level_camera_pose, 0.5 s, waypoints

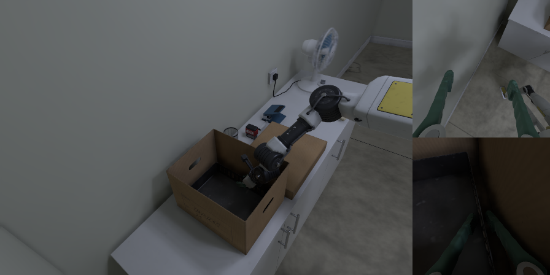R 64 983 751, -34 81 47, 72 -10 69, 22. L 377 493 -215, -41 91 4, 34 11 93, 124. Camera 1018, -7 67 74, 99 11 0
R516746438466581547572490569022 L594623196459591504534511593124

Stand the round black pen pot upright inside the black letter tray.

R517738437466581547572490568022
